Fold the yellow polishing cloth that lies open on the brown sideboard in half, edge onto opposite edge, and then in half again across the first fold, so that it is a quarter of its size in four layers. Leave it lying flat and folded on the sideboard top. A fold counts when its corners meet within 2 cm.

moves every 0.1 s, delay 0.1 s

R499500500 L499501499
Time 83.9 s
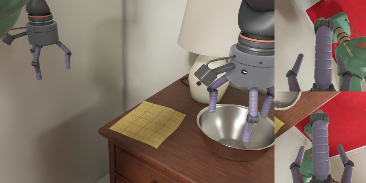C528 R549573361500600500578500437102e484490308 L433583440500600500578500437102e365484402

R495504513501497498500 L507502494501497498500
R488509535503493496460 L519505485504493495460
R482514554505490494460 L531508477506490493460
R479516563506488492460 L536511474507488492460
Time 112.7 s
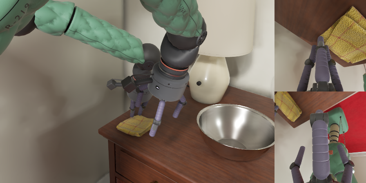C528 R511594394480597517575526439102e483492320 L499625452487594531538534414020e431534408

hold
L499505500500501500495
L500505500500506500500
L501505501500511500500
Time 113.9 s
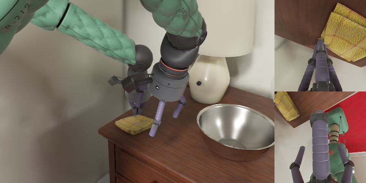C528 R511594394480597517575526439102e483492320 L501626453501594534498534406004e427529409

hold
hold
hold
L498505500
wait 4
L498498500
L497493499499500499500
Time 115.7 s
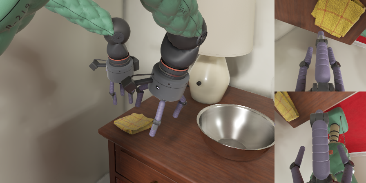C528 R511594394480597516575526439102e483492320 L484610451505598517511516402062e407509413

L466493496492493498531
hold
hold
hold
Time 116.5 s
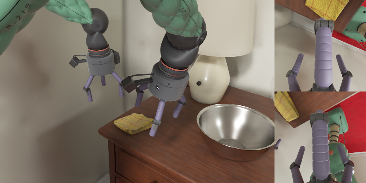C528 R511595396481597517578526443102e483493322 L475608449510599507521505402102e398504415

R495509534505480492500 L508513495494490482500
R496510534506480492500 L509512495493489481460
R495510533506480492460 L510511495493490481460
R495511533506480492460 L510511495493490481460
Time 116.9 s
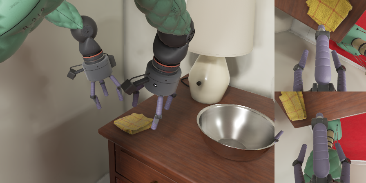C528 R510598408485597519591521465072e484496330 L478613448531595502532492406061e394505417

R495511533506480492466 L510510496494490482460
R495511531506481493500 L510510496494490483460
R495510529506482493500 L510509497494491484467
R495511529506482493500 L507507499496493487500
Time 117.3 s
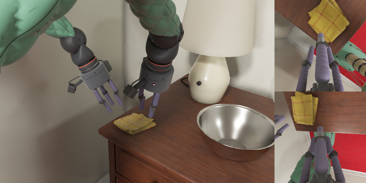C528 R508601420489597522598514489028e483499338 L482616446550587500540477411016e391507419

R495512529505481493500
R494513531506480492500
R494514531506480492500
R494515531506480492500
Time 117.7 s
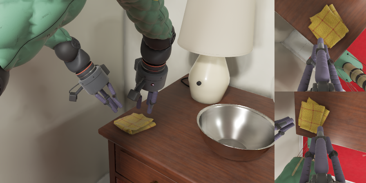C528 R506605430492596526599505513028e483504345 L483617446557582500542471414012e390508420

R493516531506480492500
R492517530506479492500
R492518529506479492500
R492519528506480492500
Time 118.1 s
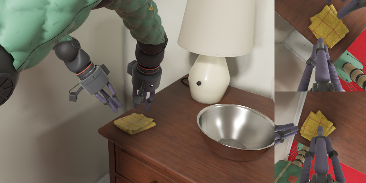C528 R504611441493595531593495537028e483509352 L483617446558582500542471414012e390508420

R492520528506480492500
R491521526506482493500
R491522524505486495500
R493518518503491497500
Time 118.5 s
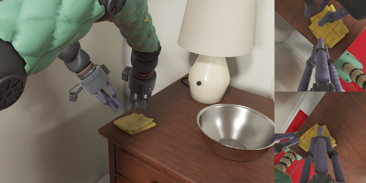C528 R501618451494593536581484556028e482516359 L483617446558582500542471414012e390508420

R495511510
R498504504501499499500
hold
hold
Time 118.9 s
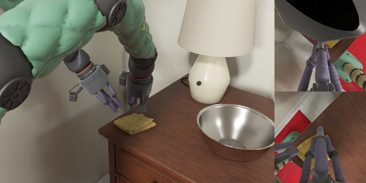C528 R500622455493593537577481561028e482518362 L483617446558582500542471414012e390508420

hold
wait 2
R500500498 L500501498
hold
hold
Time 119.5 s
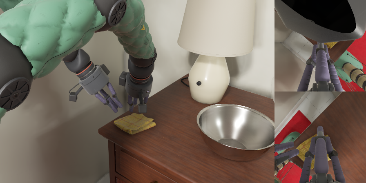C528 R500621454494593537577481560028e482518361 L483617446558582500542471414012e390508420

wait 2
R500503499
R501507498
R501510498
R501510499
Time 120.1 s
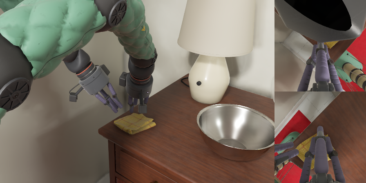C528 R500623454494593537577481560028e483519362 L483617446558582500542471414012e390508420

R500508499
R500506499500500500495
R499505499
R499506499500500500492
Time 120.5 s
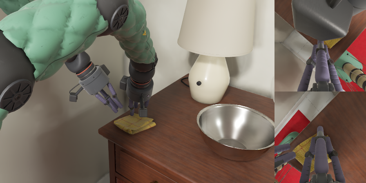C528 R500625454494593537578481560028e483520362 L483617446558582500542471414012e390508420

hold
hold
hold
hold
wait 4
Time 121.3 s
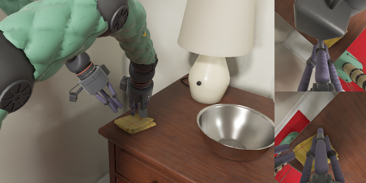C528 R500625454493593537578481560020e483521362 L483617446558582500542471414012e390508420

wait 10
R499504499
hold
hold
hold
hold
hold
R499505499
hold
hold
hold
hold
R499504499
hold
hold
hold
R499505499
hold
hold
hold
hold
R499504499
hold
hold
hold
R499505499
hold
hold
hold
hold
R499504499499500499497
R500505499
R501505499500500499490
R502505498500500500490
R503505498500500500497
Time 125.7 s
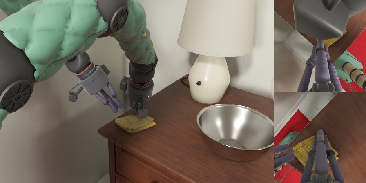C528 R501626454494593537578481560009e483521362 L483617446558582500542471414012e390508420

R503505498
R503505498500499500497
R502505498
R502505498
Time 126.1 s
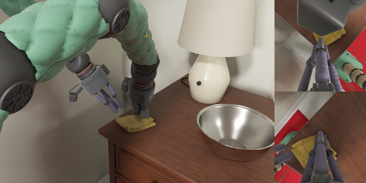C528 R502626454493593537577481561004e484522362 L483617446558582500542471414012e390508420

R502506498
R503506498
R502506498500500499507
hold
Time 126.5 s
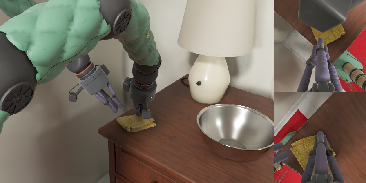C528 R503626454493593537577481561004e484522362 L483617446558582500542471414012e390508420

hold
R499506498499500500500
hold
hold
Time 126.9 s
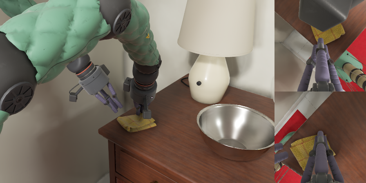C528 R503626454494593537577481560005e484522362 L483617446558582500542471414012e390508420

hold
R499506498500500500490
hold
hold
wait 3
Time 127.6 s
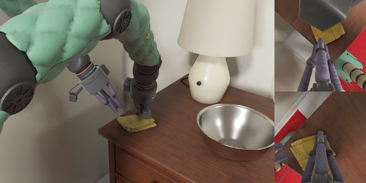C528 R503626454494593537578481560004e484522362 L483617446558582500542471414012e390508420

hold
R499504498
R499501498
R498495497
R497487497
R496478496
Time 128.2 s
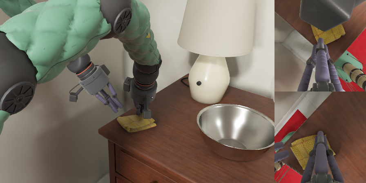C528 R503625453494593537577481560004e484520361 L483618446558582500542471414012e390508420

R495472494
R493471492
R493474491
R495483494
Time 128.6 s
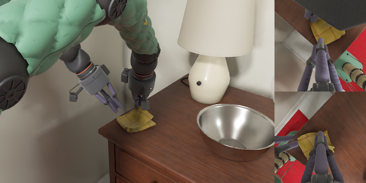C528 R501615451494593537577481560004e482513357 L483617446558582500542471414012e390508420

hold
hold
hold
hold
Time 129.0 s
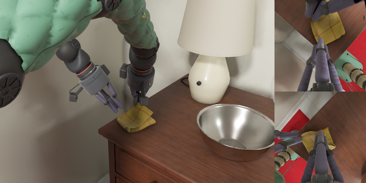C528 R501613450494593537577481560004e482512356 L483617446558582500542471414012e390508420

R502510501 L491494503501505505500
R505520503 L481488507503511510500
R506528505 L472485512505516514500
R505528504 L468487512505517515540
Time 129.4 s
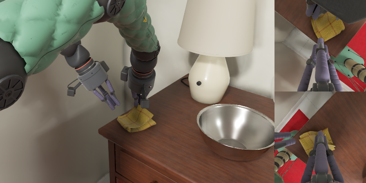C528 R502618451493593537577482561004e483516359 L478614448550587497535477409012e389505420

R503524503 L467488513505517515540
R502519501500500500518 L466490513505517515540
R500512500 L465493512505517516540
L467495512504516515540
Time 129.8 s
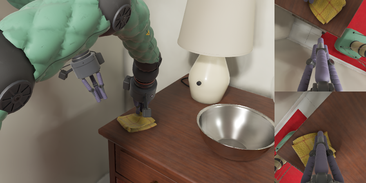C528 R503625452493593536577482561006e484521361 L467610453533594494519487403024e386502420

L477497508503512511540
R499499499 L488498504501506506540
R499496499 L496500500500502502540
R499490499500500499509 L499500499500500501540
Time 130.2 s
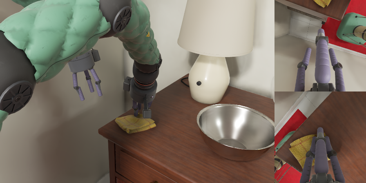C528 R503625452493593537577482561022e484520361 L461609455523597493510490401070e385502420

R497485499 L499501499500500500532
R495482499
R495488499
R497494499
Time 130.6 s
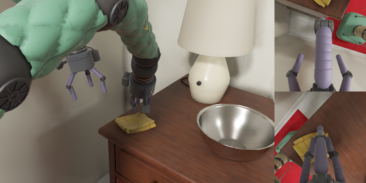C528 R502620452494593537577481561031e483517360 L461609455523597493510490401102e385502420

hold
hold
R499500500497506504500
R498500501494513507500
R498501502491518509500
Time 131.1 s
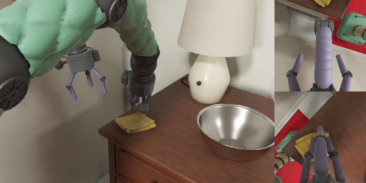C528 R502619452493593535580484558031e482518360 L461609455523597493510490401102e385502420

R498501502490519509500
R498502501490519509500
R498501501490519509500
R498502501490519509500
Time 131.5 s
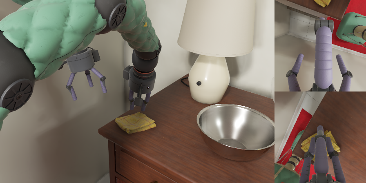C528 R501619453490596526592499539031e482522365 L461609455523597493510490401102e385502420

R497502501490519509500
R498502502490519509500
R498502502490519509500
R498503502490519509500
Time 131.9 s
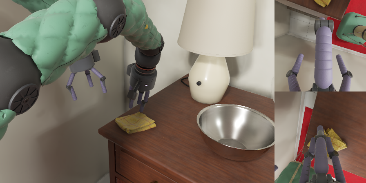C528 R500620454484597517598513517031e482527369 L461609455523597493510490401102e385502420

R498503501490519509500
R497503501490519509500
R497502501491519509500
R497502501491519509500
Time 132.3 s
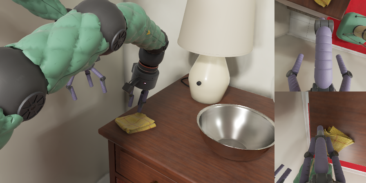C528 R500621455477597509597524492031e482535373 L461609455523597493510490401102e385502420

R498502501491517509500
R499502500493512506500
hold
hold
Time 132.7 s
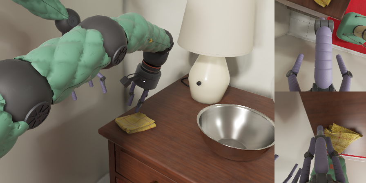C528 R499621456469595504591531471031e482542376 L461609455523597493510490401102e385502420

hold
hold
R499502499
R499506499501499500500
R498510500501498500500
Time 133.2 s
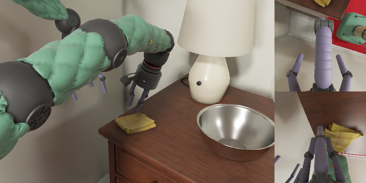C528 R499621456469595504591531471031e482542376 L461609455523597493510490401102e385502420

R498511499
R499510500500499500500
R500508499
R500507499
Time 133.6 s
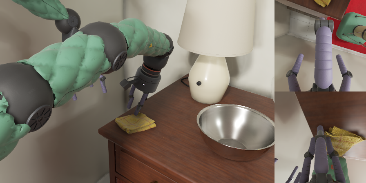C528 R499625456469595504591531472031e482545377 L461609455523597493510490401102e385502420

R500506499
R499506499500500500495
hold
R499506498500500500489
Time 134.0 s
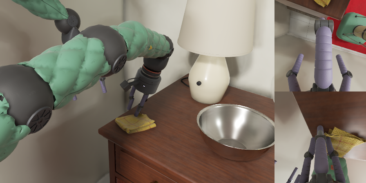C528 R499625456469595504591531472031e482545377 L461609455523597493510490401102e385502420

R499505497
R500506496501500500483 L500500499
R499505496
R499504496501500500495
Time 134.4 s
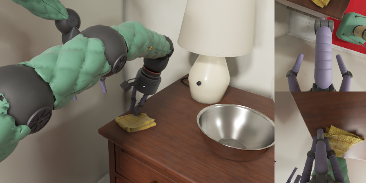C528 R499626455469595504591531472014e482544376 L461609455523597493510490401102e385502420

R499505495
R500505495500499500492
R499505494
R499505494
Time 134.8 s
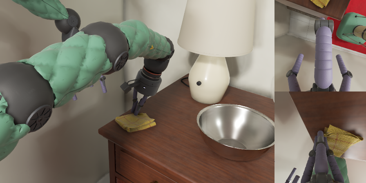C528 R500626454469595504591531472004e483543376 L461609455523597493510490401102e385502420

R499506493
R499506494
hold
R498506496
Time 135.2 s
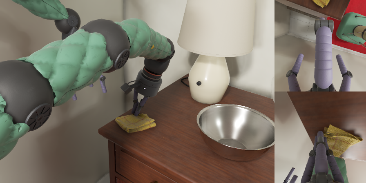C528 R500626453469595505591531473004e483542375 L461609455523597493510490401102e385502420

hold
hold
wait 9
R499499499500500500500
R498492497499502498500
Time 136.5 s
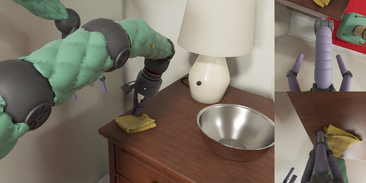C528 R500626453469595505591531473004e483541375 L461609455523597493510490401102e385502420

R497483494498504496500
R494474491498505494500
R492469489498505493500
R489470486498504493500
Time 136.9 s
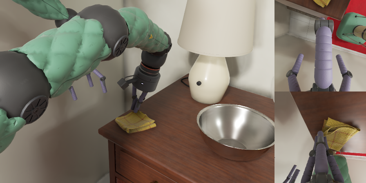C528 R499620451474596504591526468004e482535373 L461609455523597493510490401102e385502420

R488473484498504494500
R490483487499503496500
hold
hold
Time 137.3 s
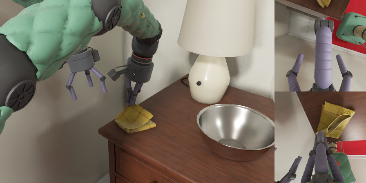C528 R495612446481598504591519464004e479521367 L461609455523597493510490401102e385502420

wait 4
R500500499
hold
hold
hold
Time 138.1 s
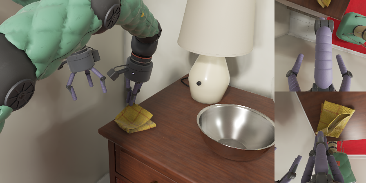C528 R495612446481598504591519464004e479521367 L461609455523597493510490401102e385502420

R498484495499503498500
R497467490498505496500
R495454485498507495500
R494453481498507495500
R493455478498507495500
